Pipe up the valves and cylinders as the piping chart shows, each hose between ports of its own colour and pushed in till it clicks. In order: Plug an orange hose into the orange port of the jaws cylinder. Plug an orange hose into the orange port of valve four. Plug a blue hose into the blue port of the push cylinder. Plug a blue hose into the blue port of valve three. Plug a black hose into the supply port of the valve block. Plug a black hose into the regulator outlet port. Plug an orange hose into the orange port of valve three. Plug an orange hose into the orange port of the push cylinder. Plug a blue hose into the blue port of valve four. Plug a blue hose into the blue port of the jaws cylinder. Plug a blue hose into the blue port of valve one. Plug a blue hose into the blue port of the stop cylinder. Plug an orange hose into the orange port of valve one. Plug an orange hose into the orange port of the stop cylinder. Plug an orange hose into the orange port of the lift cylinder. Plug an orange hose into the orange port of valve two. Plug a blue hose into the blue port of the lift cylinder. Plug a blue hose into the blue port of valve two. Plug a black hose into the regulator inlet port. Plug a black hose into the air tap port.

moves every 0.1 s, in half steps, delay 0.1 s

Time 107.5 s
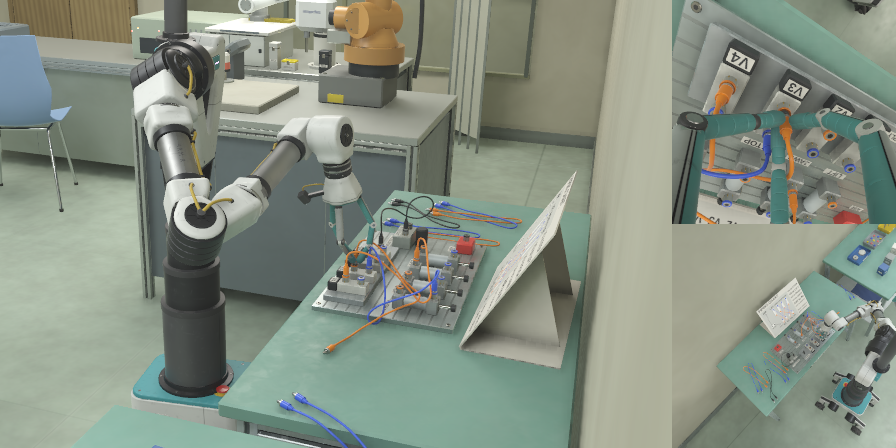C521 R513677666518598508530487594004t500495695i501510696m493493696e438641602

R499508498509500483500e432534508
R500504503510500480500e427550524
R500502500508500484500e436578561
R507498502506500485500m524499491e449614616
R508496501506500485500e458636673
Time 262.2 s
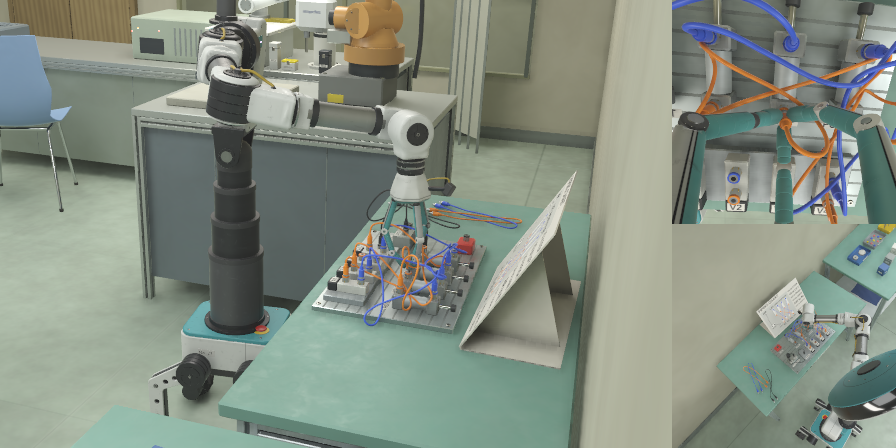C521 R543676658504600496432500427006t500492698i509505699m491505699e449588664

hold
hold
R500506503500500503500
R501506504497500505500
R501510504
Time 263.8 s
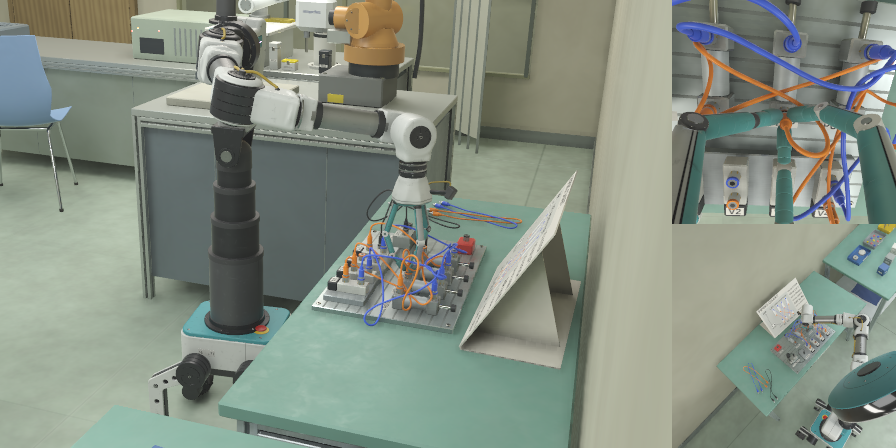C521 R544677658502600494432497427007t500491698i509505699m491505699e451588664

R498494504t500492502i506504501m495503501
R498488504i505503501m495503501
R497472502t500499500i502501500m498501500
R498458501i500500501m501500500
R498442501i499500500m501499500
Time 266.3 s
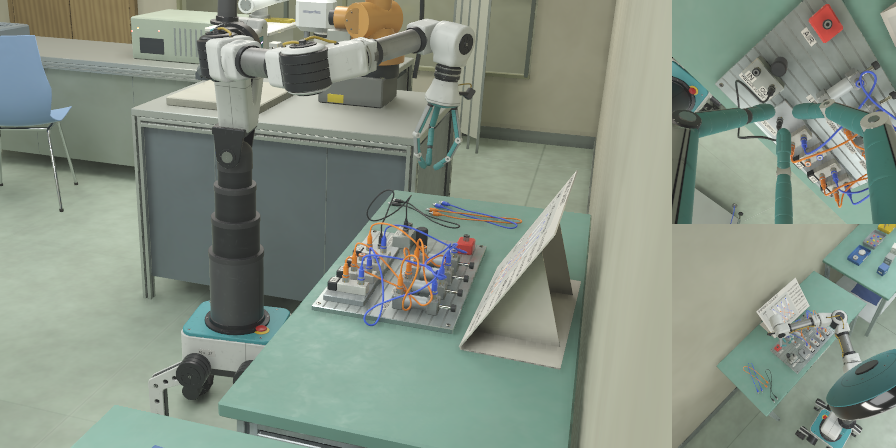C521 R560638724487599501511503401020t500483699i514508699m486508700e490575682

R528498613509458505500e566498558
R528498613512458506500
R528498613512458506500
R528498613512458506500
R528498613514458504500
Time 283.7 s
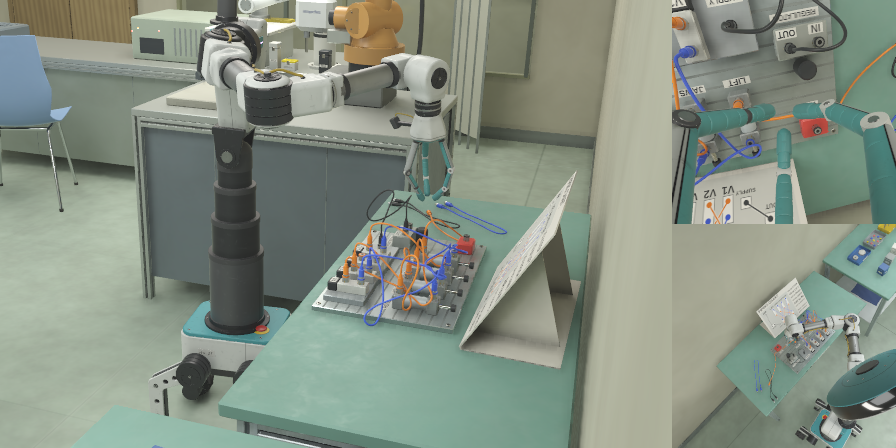C521 R558654713508599511588488545021t500483699i514509700m486508700e468589669

R510496571509544508500
R510498571509542508500
R509498569509542508500
R509498569509544508500
R509498569507544509500
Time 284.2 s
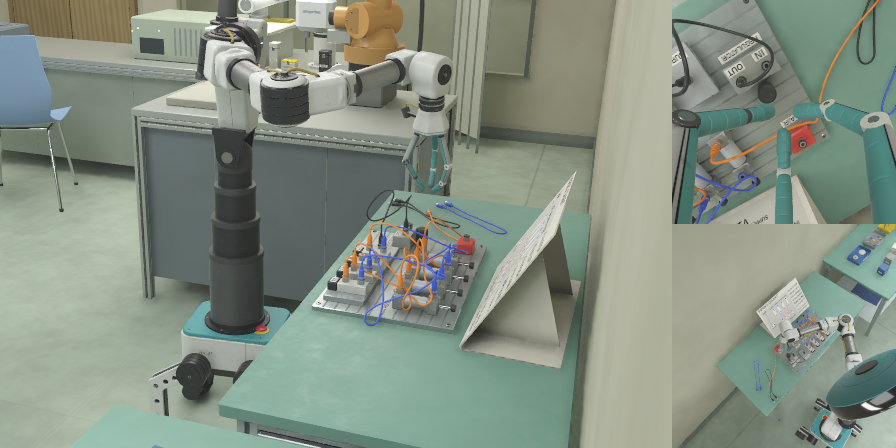C521 R561654729506599516599492512021t500483699i514509700m486508700e476590673

R510498571507544509500
R510498571507542509500
R509498569507542509500
R509498569507542509500e532500521
R509498569506544511500
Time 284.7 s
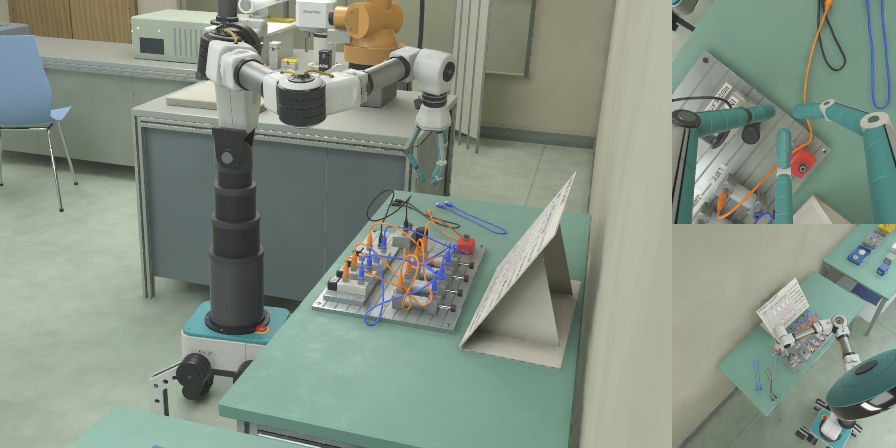C521 R563654744504598520598500479021t500483699i514509700m486508700e485591678

R509498569506544511500
R510498571507544512500
R510498571507542512500
R510498571507542512500
R509498569507542512500
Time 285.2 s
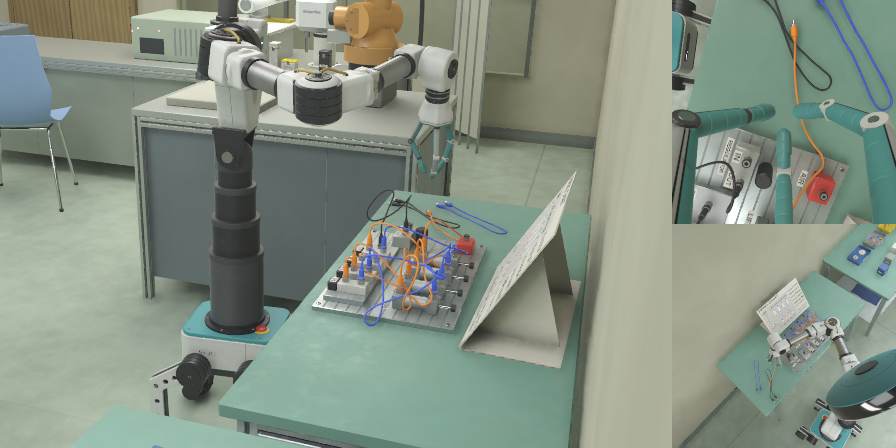C521 R565654760502597523585511448021t500483699i514509700m486508700e493592685

R509498569507544512500
R509498569506544513500
R509500569506542513500e533498532
R509506569506542513500e530502532
R509512567506542513500
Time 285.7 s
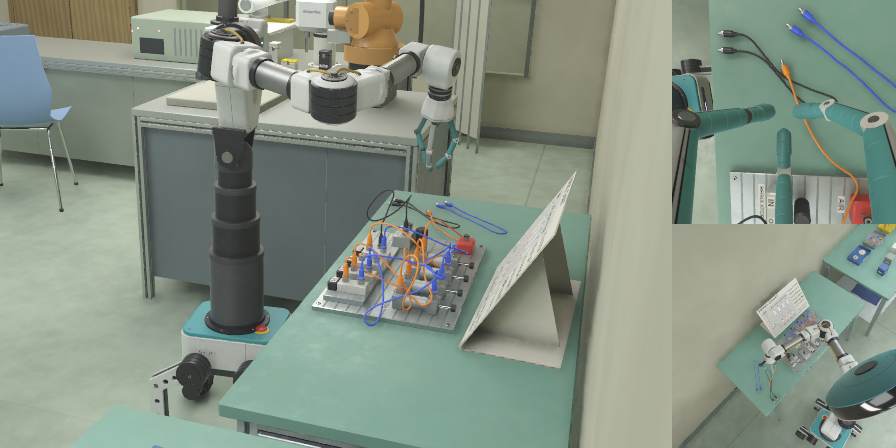C521 R568654775500596528561522424021t500483699i514509700m486508700e501592693

R508524562506542513500
R509534557506542513500
R506546546504542515500
R504554535504542515500
R501562524505542516500
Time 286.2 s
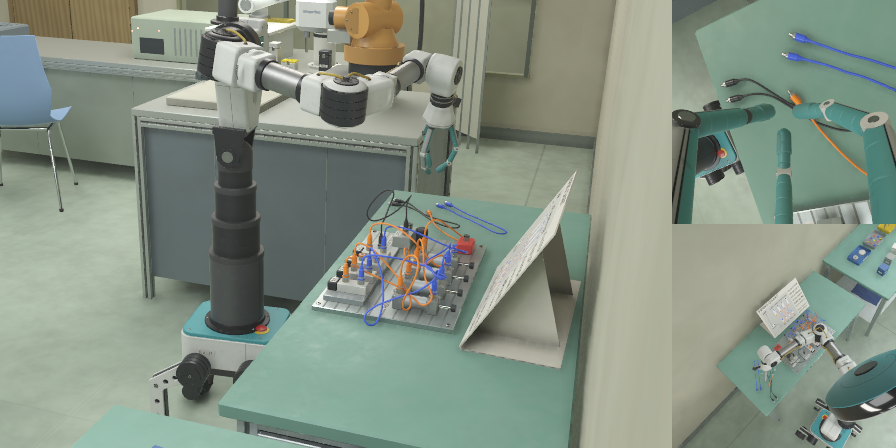C521 R569663787498595531530530410021t500483699i514509700m486508700e506598699

R500568513504540515500
R499584506504532512500
R498594504503520508500e490544503
R497588502502510503500
R498568501500504500500
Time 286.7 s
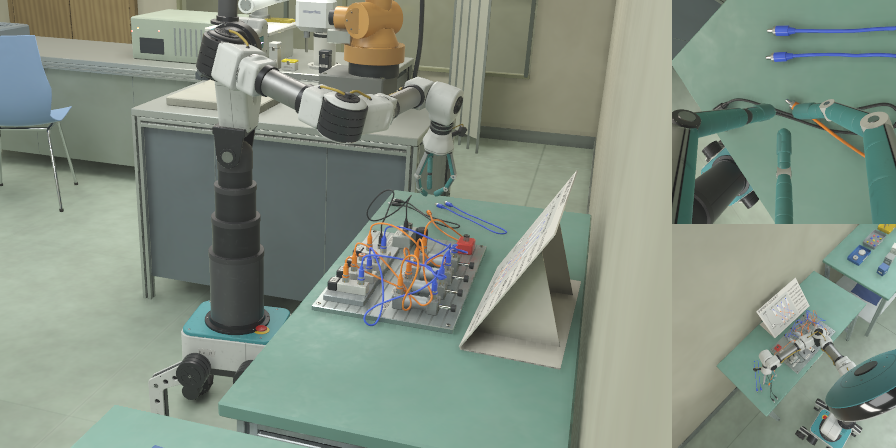C521 R570681789497594535507535406021t500483699i514509700m486508700e505607701

R498540501
hold
hold
hold
hold
R501508512499496498500
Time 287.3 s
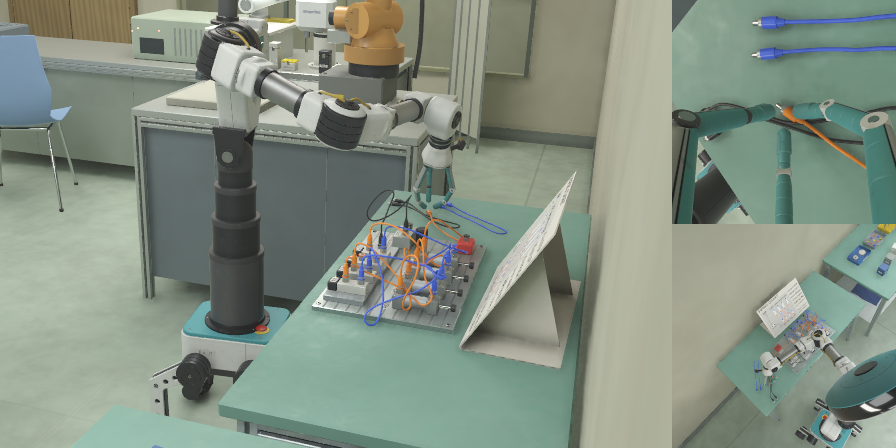C521 R570687789497594534507534406021t500483699i514509700m486508700e504610702

R504518518499492498500
R504522518500492500500
R503516510
R512508506500498500500
R524502504
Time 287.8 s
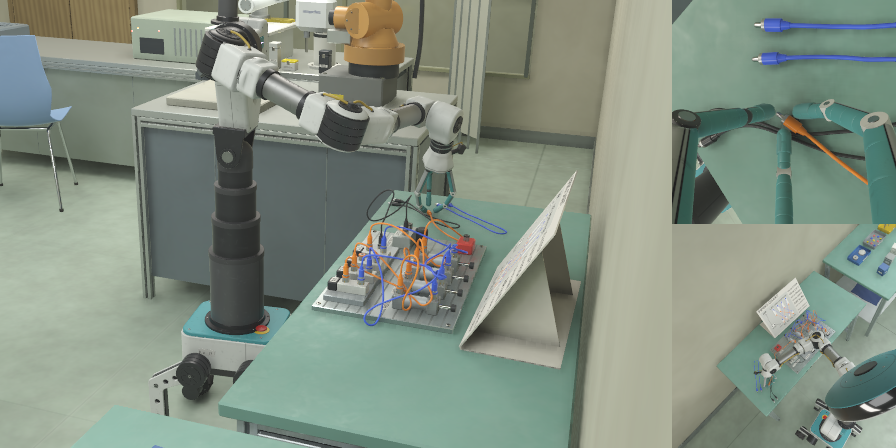C521 R571691791496594534511534407021t500483699i514509700m486508700e506612705

R532498505
R531496504
R518490494
R503484485
R494478487
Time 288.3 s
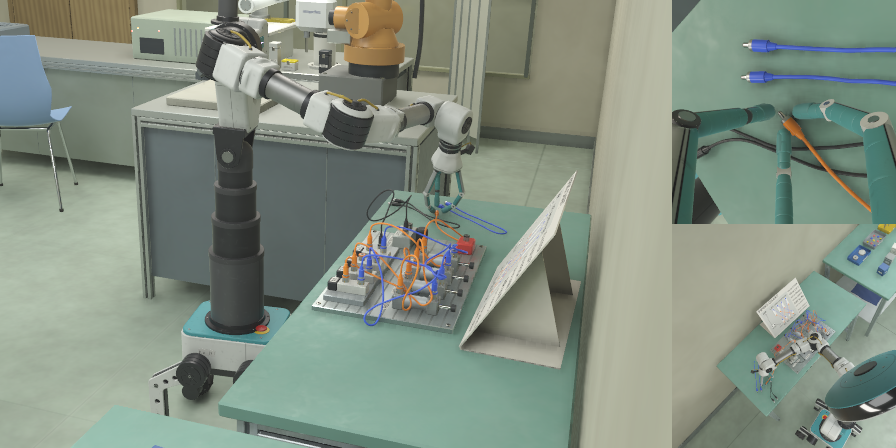C521 R576690790496594534511534407021t500483699i514509700m486508700e508611708

R494478492
R497484500
hold
hold
hold
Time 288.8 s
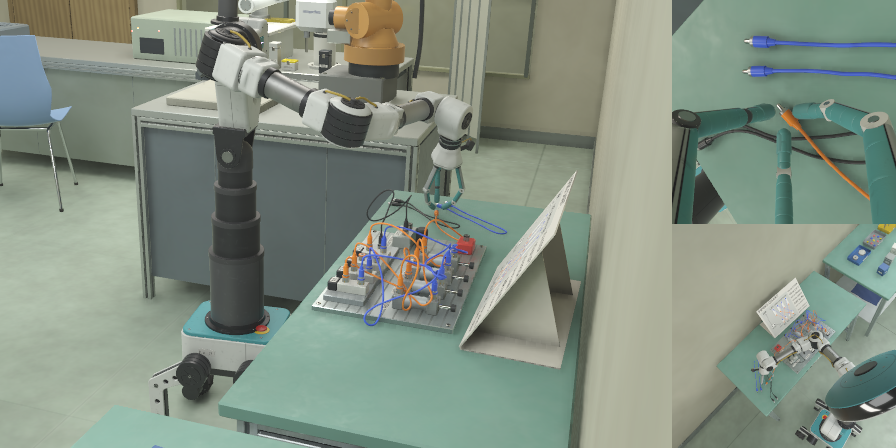C521 R576687789496594534511534407021t500483699i514509700m486508700e508610706

R498496501
R498498501500504500500i499499500m501499500
R496502498500512500500t500503499i494496498m506497498
R493506495500520500500t500500501i499499500m501499500
R491508492500524500500t500501500i498499499m502499499
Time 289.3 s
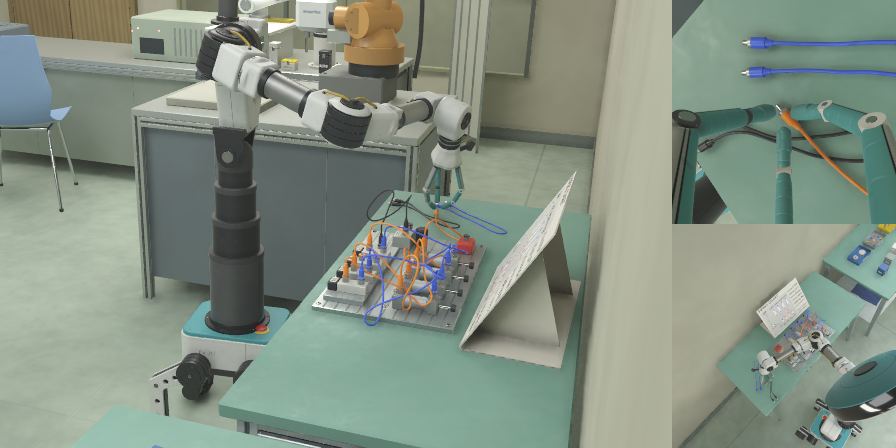C521 R576687789498594534505534406014t500485699i511506699m489506699e506610705

R492510493499522498500t500503499i496498499m504498499e486502483
R495514497499514498500t500501500i500500501m500500501
R498514501t500503499i497498499m503498499
R498512504t500499501i503502501m497502501
R498508507
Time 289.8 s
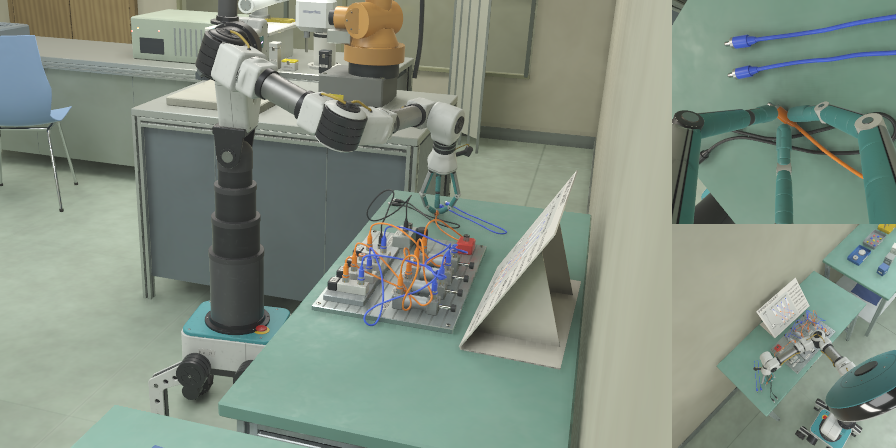C521 R575691787502594534496534406010t500487699i509505698m491505698e505611703

R498508507t500499501
R499506508
R499504508
R499504508
R499504508
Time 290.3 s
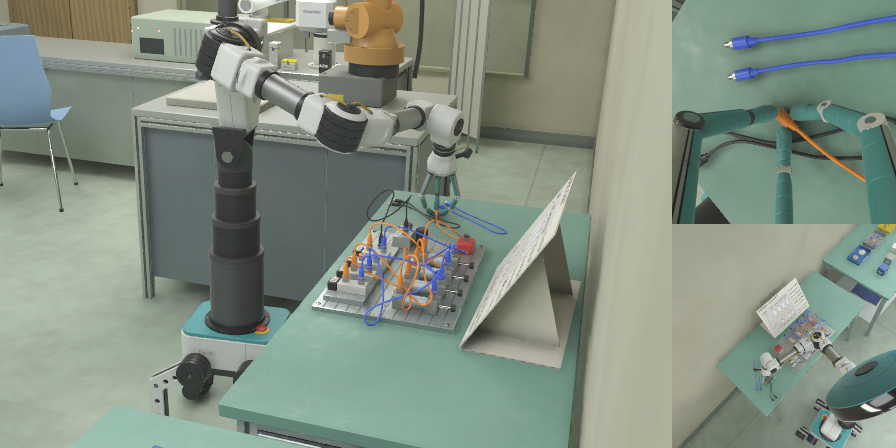C521 R575692789502594534496534406015t500486699i512507699m488507699e505612704

R499504508i496498500
R499502508
R499502508i496497500
Rt500502499i497498498m504497498
R498500504t500504499i496497498m506496498
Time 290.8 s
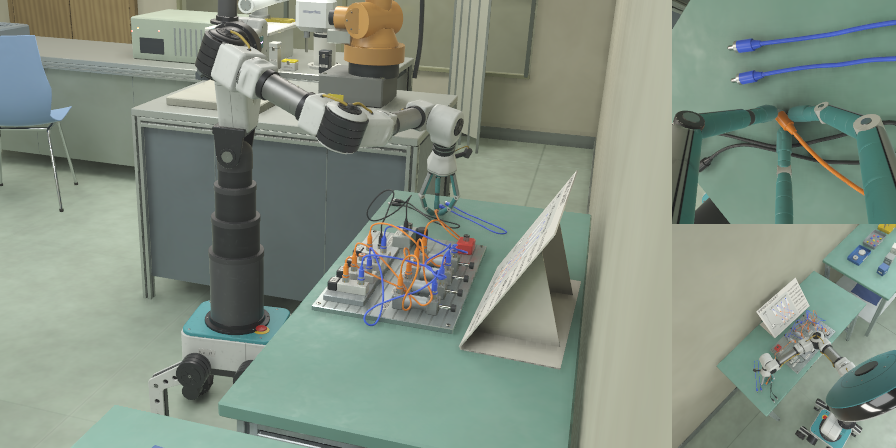C521 R575692790502594534496534406013t500487699i509506700m488507699e505613705

R497492502
R498478501
R498460501i495497498m504498499
R500452503
R498466504
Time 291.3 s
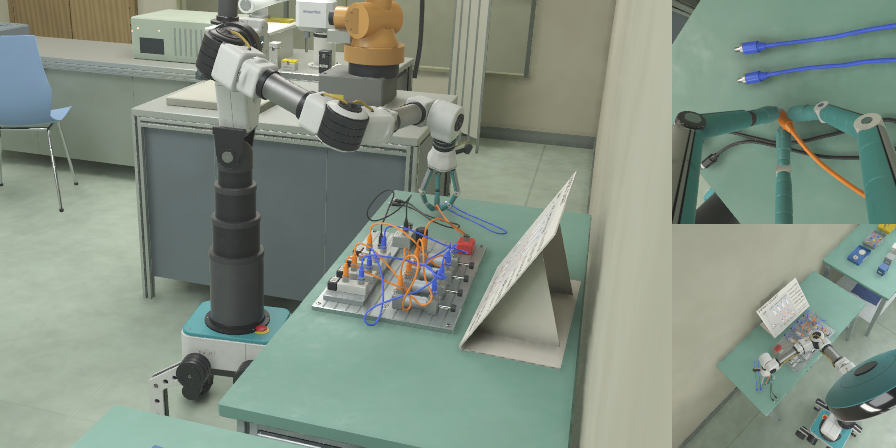C521 R575687790502594534496534406011t500488699i510505699m489506699e506610704

R497484502i495498498
hold
hold
hold
R500472497
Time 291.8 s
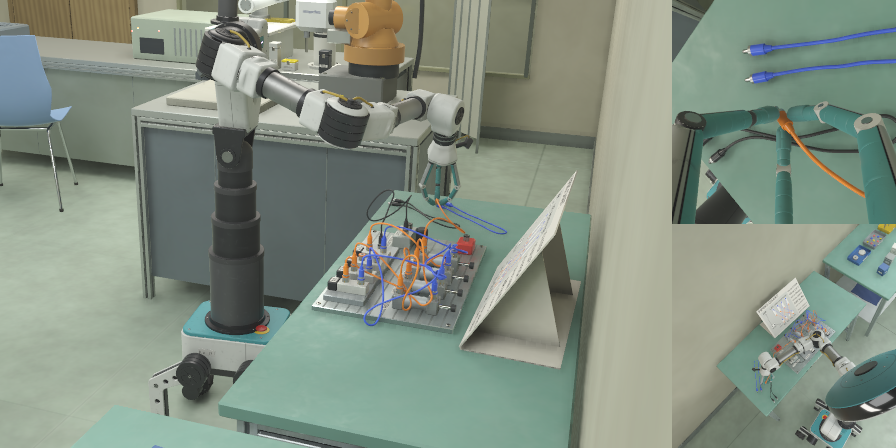C521 R575685790502594534496534406011t500488699i509505699m489506699e506610704

R501444492t500503499i494498498m506498498
R502410480500498500500i493498498e500454480
R501396472499494498500e500444477
R501404459497482492500m506497498
R499420450496470488500
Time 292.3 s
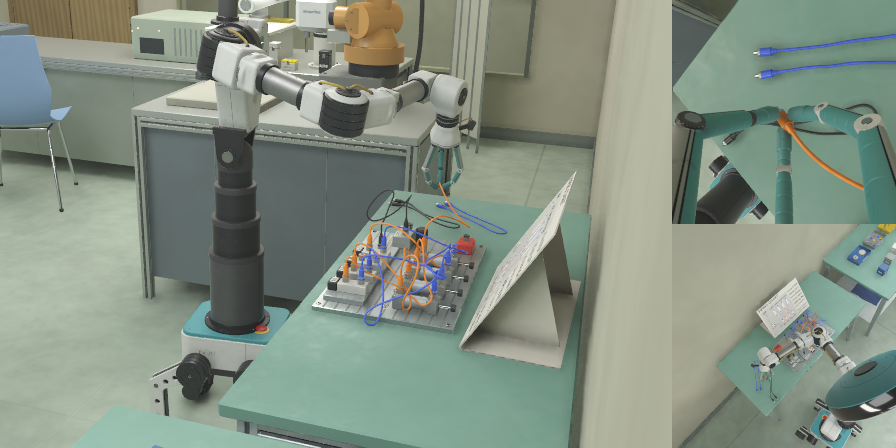C521 R576668785503594533500533406011t500488699i509505699m489506699e505600699

R497438438495462484500
R498448433494460482500
R496458427494460482500
R496460427492460483500m507498498
R495464425492458483500
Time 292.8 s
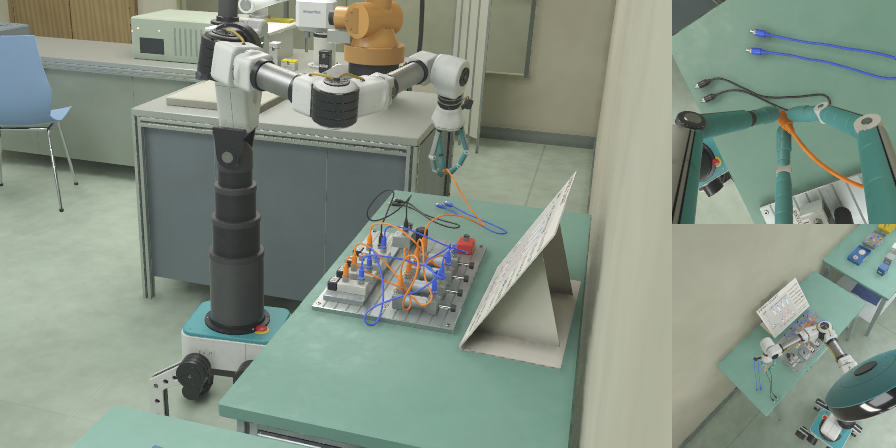C521 R576657769506595530532527409011t500488699i509505699m489506699e499595691

R496464424492458483500
R496466424492458483500e466478466
R493466424490460485500i493498497
R489468425490460485500
R486472424492458486500
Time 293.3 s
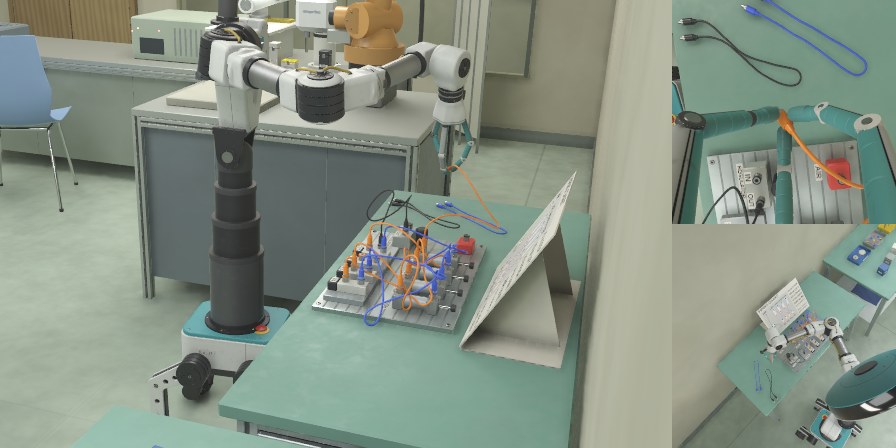C521 R575649751509596527563516424010t500488699i509506699m489507699e491590683

R482476422492458486500
R479478422490458485500
R472482423490458485500
R468486424489460486500
R466488425489460486500
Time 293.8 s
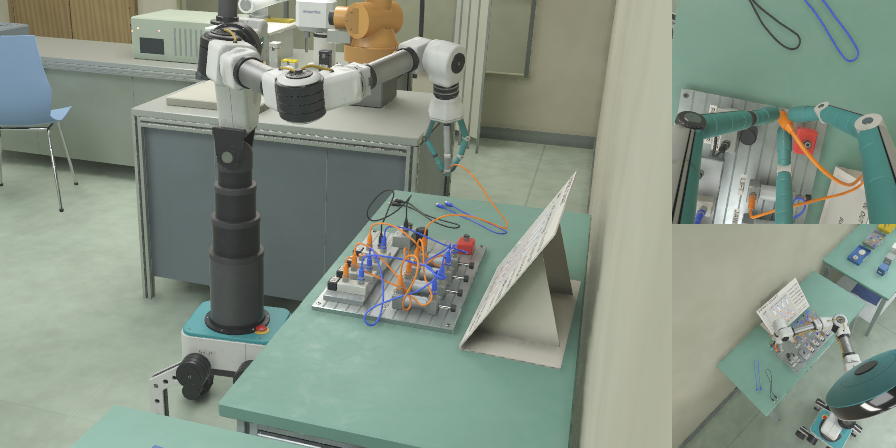C521 R570645733512596524585502447010t500488699i509506699m489507699e480589675

R465490426489458486500e442492469
R463492424490458487500e437490468
R462492426489458489500
R460492427489458489500
R457492429489458489500
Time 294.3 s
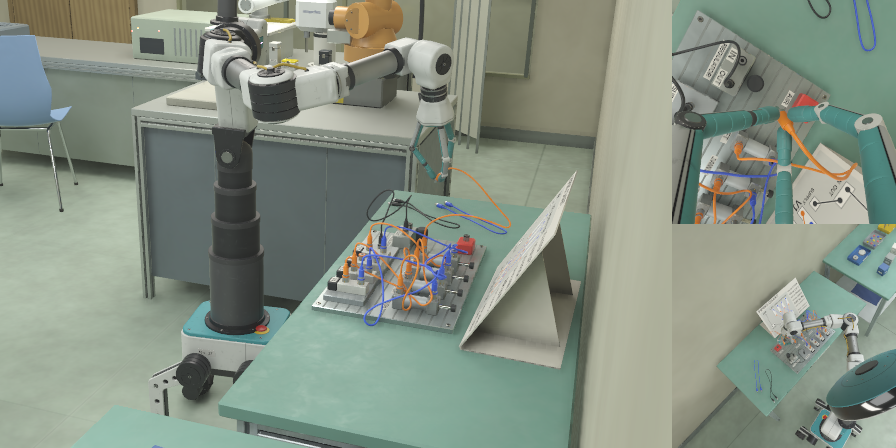C521 R563644715515597520597490478010t500488699i509506699m489507699e467587669

R451496432489458489500
R448498434487458487500
R443500438487458487500
R440500440489458489500
R437502445487458490500m507497497
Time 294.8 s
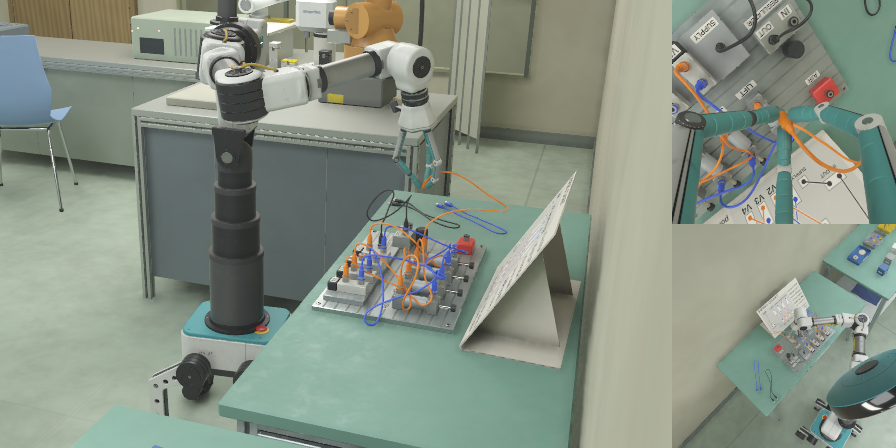C521 R552644700518597517597480511010t500488699i509506699m489507699e450587664

R434504448487460490500
R432508452487460490500
R430508453487458490500i492498498
R430512456485458491500t500501500i494499499m505498499
R427520459485460491500
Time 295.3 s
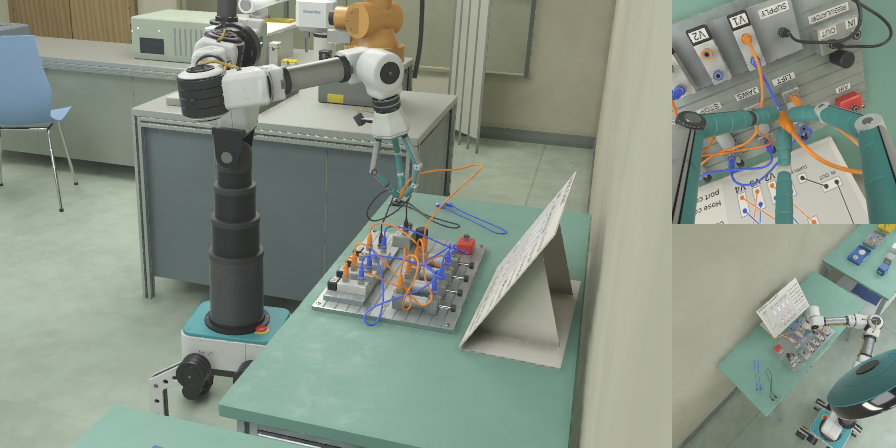C521 R537646688522597514586475544011t500488699i509506699m489506699e431585662

R422536465489468493500i494499498
R419554472493480495500t500501500
R432582482496490498500
R450600491
R473594498
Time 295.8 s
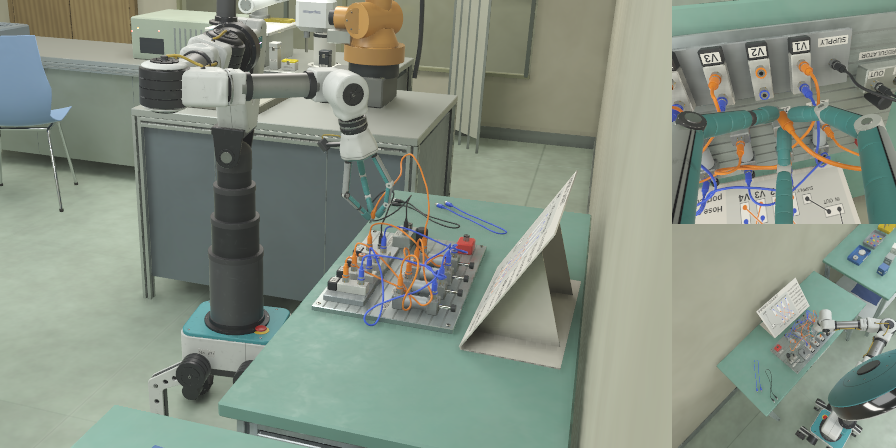C521 R522661681523597512577474558011t500488699i509506699m489507699e414582663

R486572501
R494540502500500500500
hold
R500502503
hold
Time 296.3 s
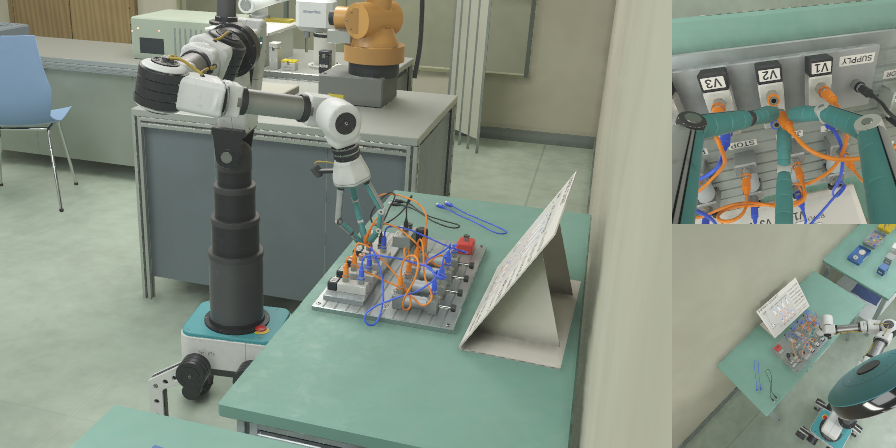C521 R520671681523597512577475558011t500488699i509506699m489507699e414582663

hold
R498508504
R498516504
R497520502
R498516501
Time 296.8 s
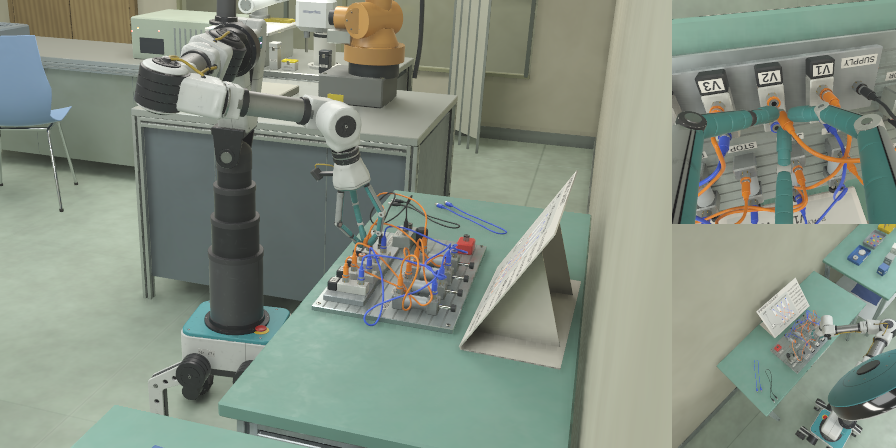C521 R520674681523597512578475558011t500488699i509506699m489507699e414582663

Ri494498498
hold
hold
R498498504497500505500
R498498504493500511500
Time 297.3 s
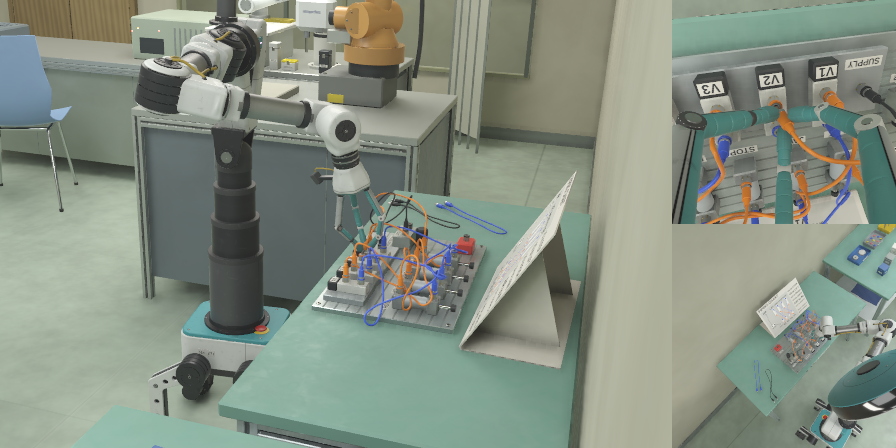C521 R520675681522597512578475558011t500488699i509506699m489507699e415583663

R500498503489500519500m506498498
R500498503487500526500
R500498503487500528500t500502499i496497498m504497498
R500498503485500527500i495496498
R500496503489500519500m504497499
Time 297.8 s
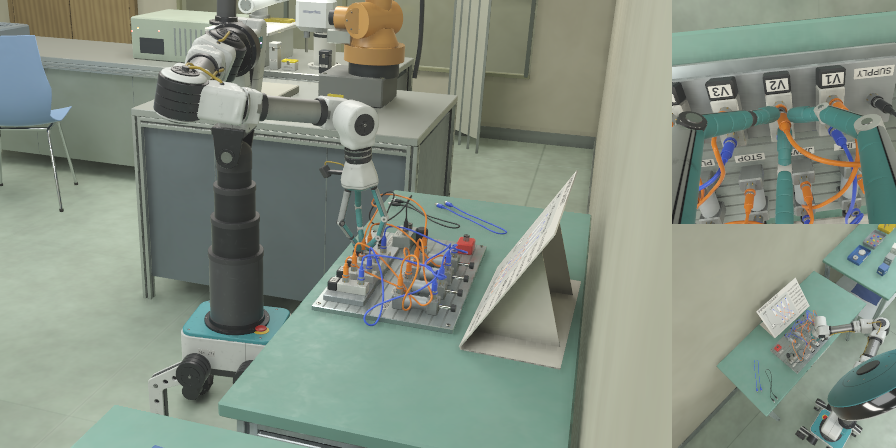C521 R519675681505600503580495559009t500489699i508505699m490506698e426587662

R500496503493500511500t500502499
Rt500503499
hold
Rm505497498
Rt500505498i493496497m507496497
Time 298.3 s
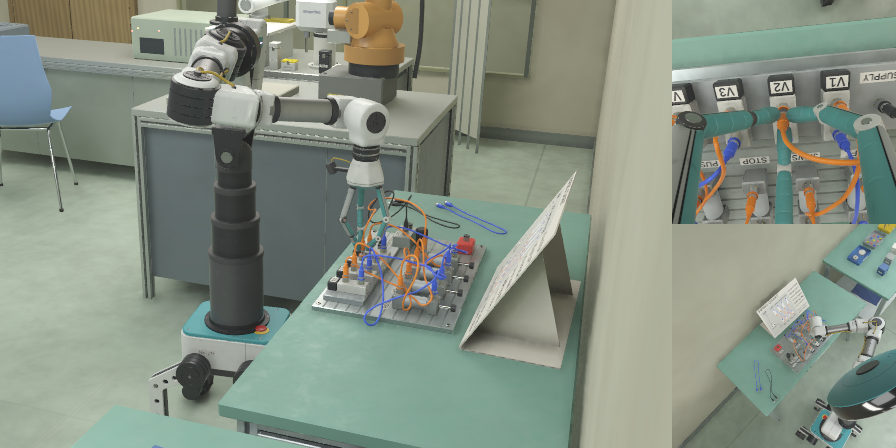C521 R519675681500600500580500560009t500489699i508505699m490506699e430589662

R497498502496500498500t500511496i485492494m515491494
R495498504495500497500t500517493i477487489m523487489
R495504504495500497500i477487489
R495510504m523486489
R497510502
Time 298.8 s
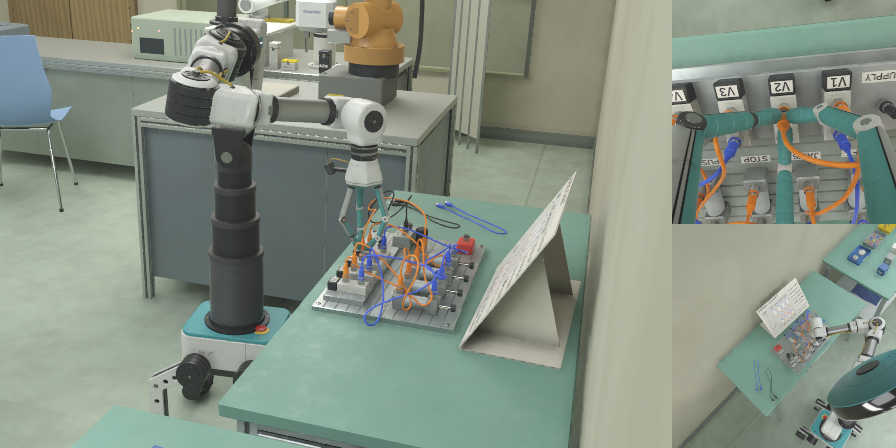C521 R519675681502600497580500560006t500491697i507505698m491506698e429589662

hold
hold
R496504501500500497500
R494504502501500492500
R494510502
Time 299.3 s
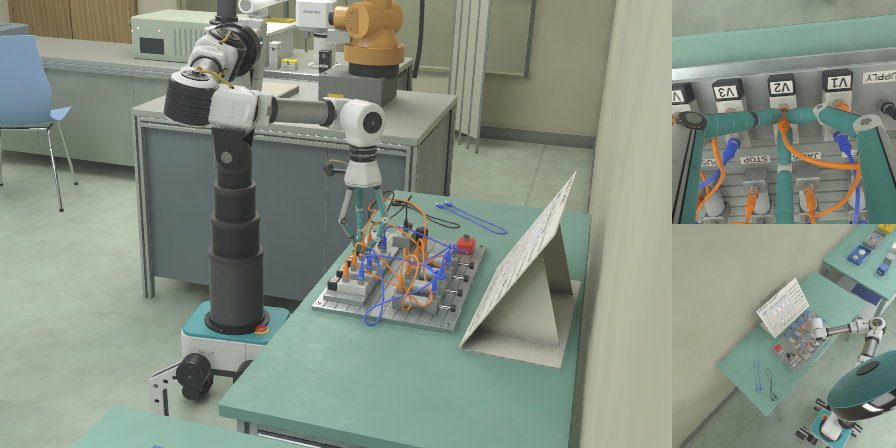C521 R519676681504600497580498560006t500491697i507505698m491506698e427588662

R496514501
R497520502
R498522501
hold
R496518501
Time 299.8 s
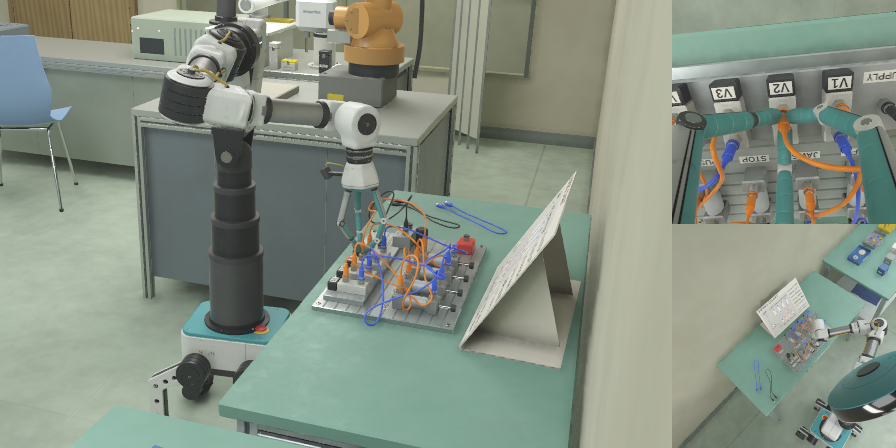C521 R518677681506600497580497560006t500491697i507505698m491506698e426588662

hold
hold
hold
R498504501t500513495i481488491m519488491
R500496503500500500500t500506498i492495497m508495497
R500496503t500499500i500500501m500500501
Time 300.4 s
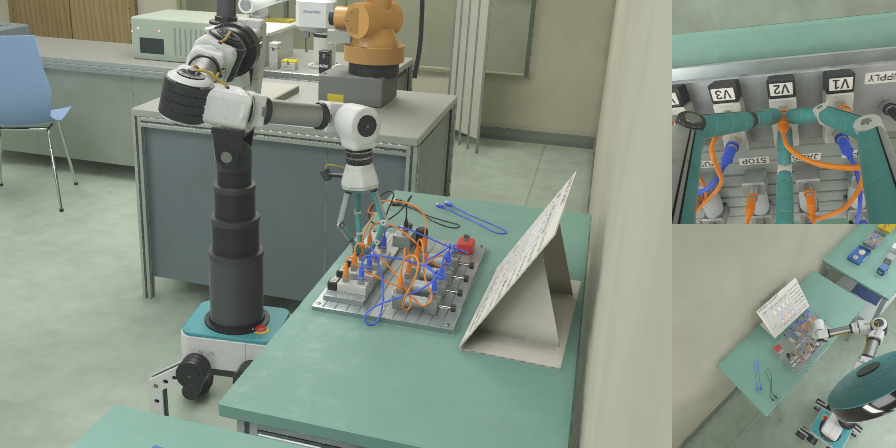C521 R519677681506600497580497560007t500491697i507505698m491506698e426588662

R500494503t500499500i501501500m499501500
R500492503t500499500i501501500m499501500
R500488503i500500499
R500474503
R498460504
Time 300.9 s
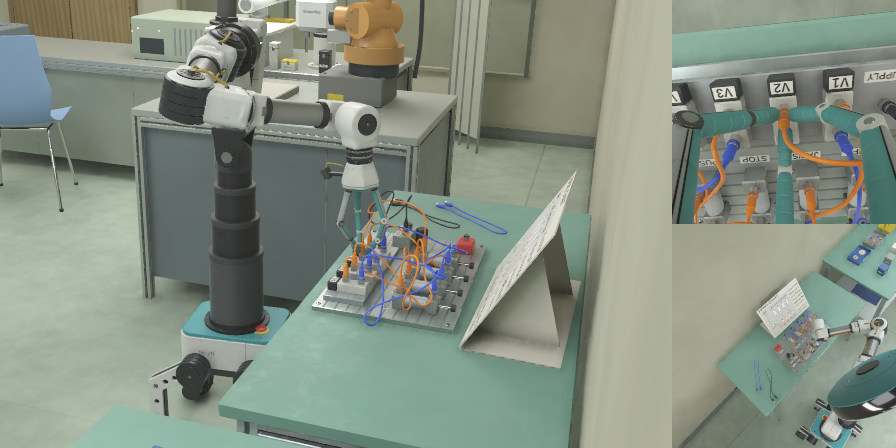C521 R519676681506600497580496560011t500489697i509506698m489507699e426588662

R498442504
R500430503500502500500t500499500i502501500m499500500
R502410503500506500500t500498501i504502501m498500500
R508398504501514502500t500497501i504502501m497501500
R525398509501524502500t500497502i503501501m498501501e533492497
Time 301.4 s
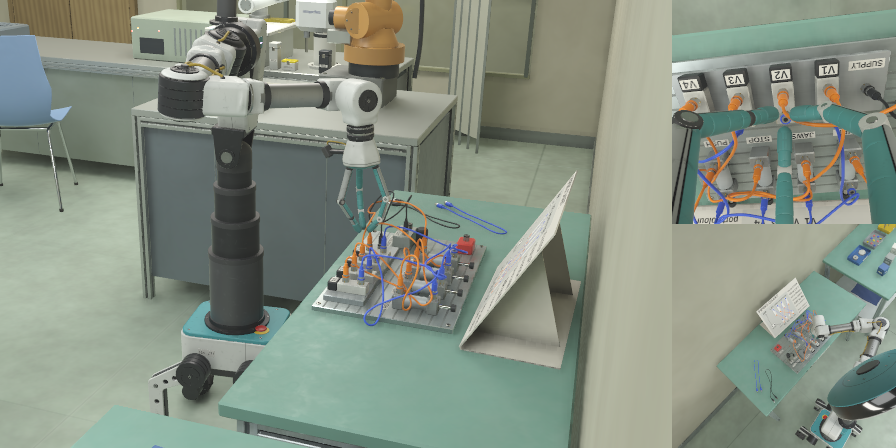C521 R519659681507600497582496557016t500487698i512508699m488508699e425585662

R548412513502534503500t500497501e559494497
R573438519502540503500m499500501
R590462521502544503500
R598480525502544503500
R603490524503544500500
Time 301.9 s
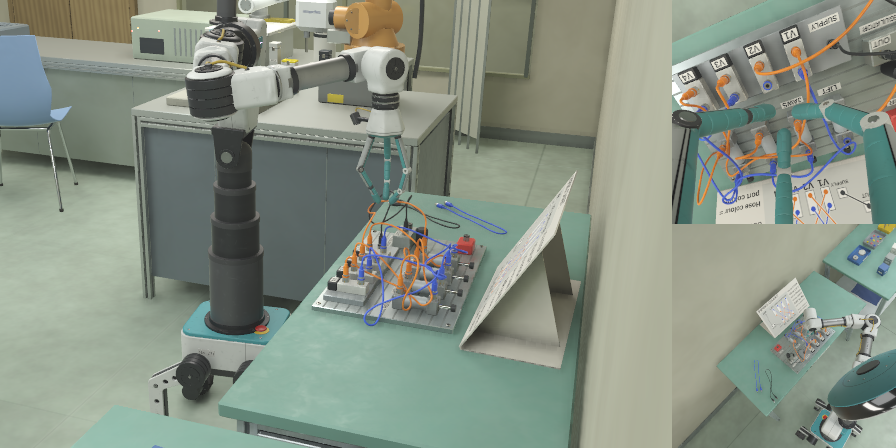C521 R535647684504600498596497529020t500484699i513508699m486508700e444586663

R601494525503542500500
R600498523501542502500
R600504523501542502500
R597516523501544502500
R587536520501544502500e585514537
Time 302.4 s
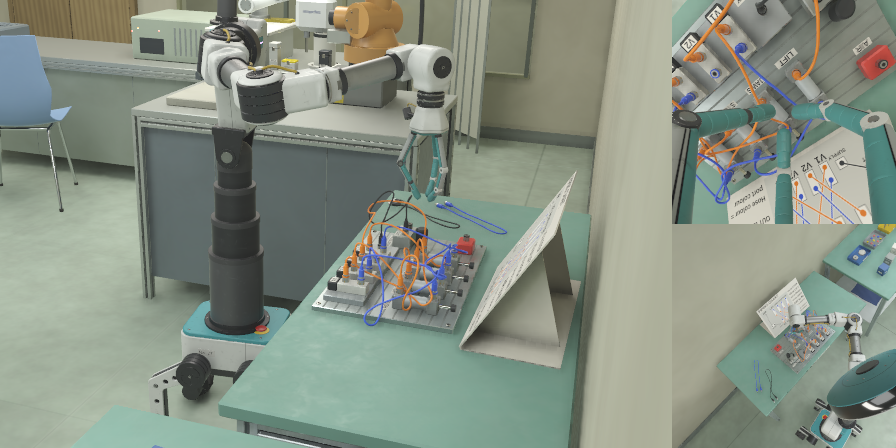C521 R558647689501600500600499496020t500484699i513508699m486508700e468588669

R572558517500542500500e563520532
R546580513500538500500e541530523
R521594507500532500500e518538514
R505586503e502534506
R500566503499508498500
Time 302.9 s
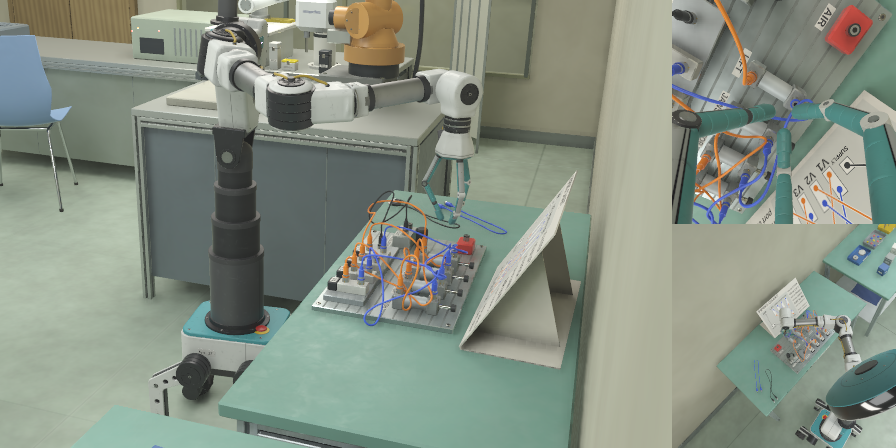C521 R568665691499600500595501470020t500484699i513508699m486508700e478594675

R498538504
hold
R497502502
hold
hold
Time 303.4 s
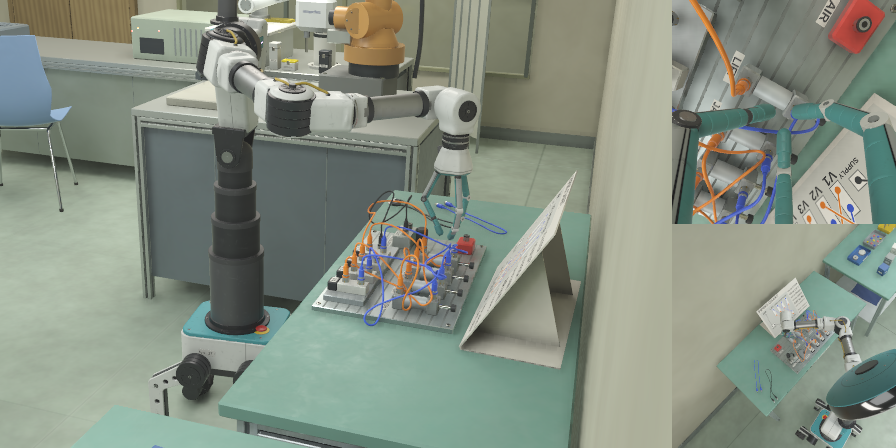C521 R568670691500600500595500469020t500484699i513508699m486508700e477596675

R495510504t500498500i502501500m499501499
R492522503
R495530504m499501500
R501526502
R510516500
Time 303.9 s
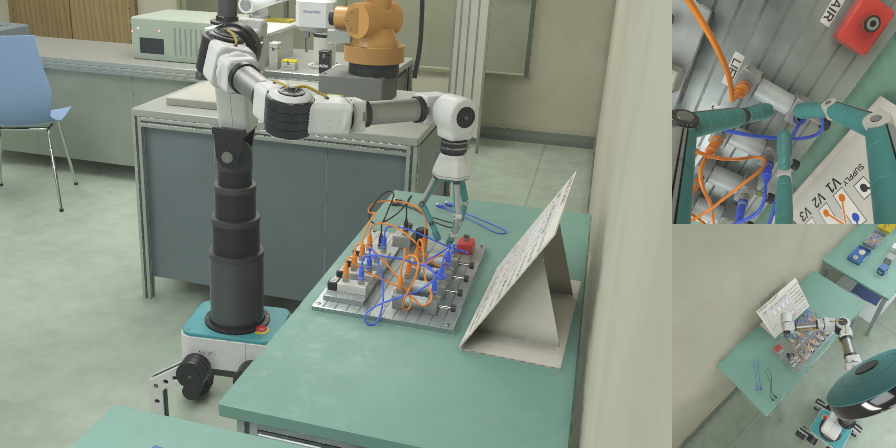C521 R568675691500600500595500469023t500482699i515509699m485509699e477598675

R516506498
R522498495
R522498493
R515504496
R507510499
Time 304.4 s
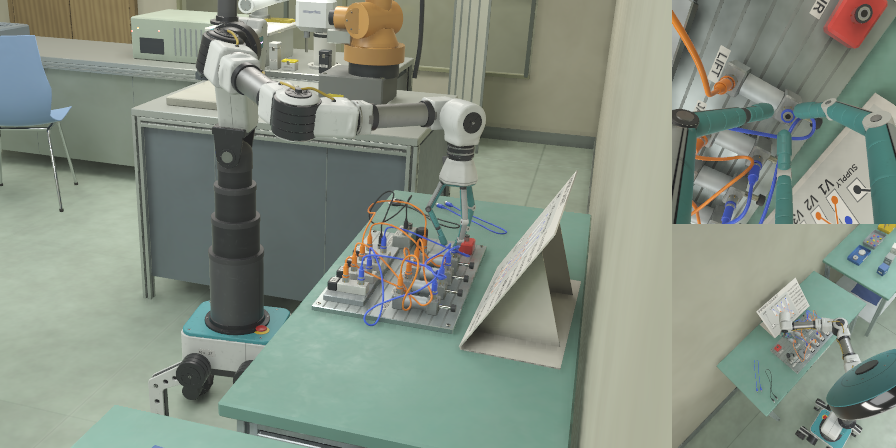C521 R572676690500600500595500469023t500482699i515509699m485509699e481599677

R501516502
R500516503
R497518502
R497516502
R491512505
